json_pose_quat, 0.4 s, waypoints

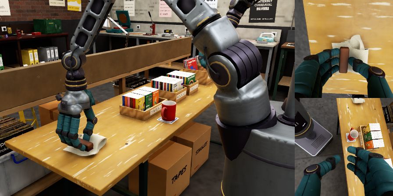R 605 -1 299, -14 44 -89, 78 60 18, 25, tips 0 -28 232, 37 25 235, 0 25 234, -37 25 235. L 343 693 47, 0 0 -100, 75 -66 0, 31, tips 0 30 232, 37 -27 235, 0 -29 234, -37 -31 234. Camera -665 612 580, 92 -19 -33, -20 -98 1
{"right": {"position": [0.605, -0.001, 0.299], "rotation": [0.159, -0.410, -0.881, -0.175], "gripper": 0.025, "thumb": [0.000, -0.028, 0.232], "index": [0.037, 0.025, 0.235], "middle": [0.000, 0.025, 0.234], "ring": [-0.037, 0.025, 0.235]}, "left": {"position": [0.343, 0.693, 0.047], "rotation": [0.000, 0.912, 0.410, 0.000], "gripper": 0.031, "thumb": [0.000, 0.030, 0.232], "index": [0.037, -0.027, 0.235], "middle": [0.000, -0.029, 0.234], "ring": [-0.037, -0.031, 0.234]}}

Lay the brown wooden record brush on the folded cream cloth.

{"right": {"index": [0.037, 0.026, 0.235], "middle": [0.000, 0.026, 0.234], "ring": [-0.037, 0.024, 0.235]}, "left": {"position": [0.343, 0.692, 0.043], "rotation": [0.000, 0.912, 0.410, 0.001], "gripper": 0.016, "thumb": [0.000, 0.018, 0.228], "index": [0.037, -0.018, 0.232], "middle": [0.000, -0.024, 0.233], "ring": [-0.037, -0.024, 0.233]}}
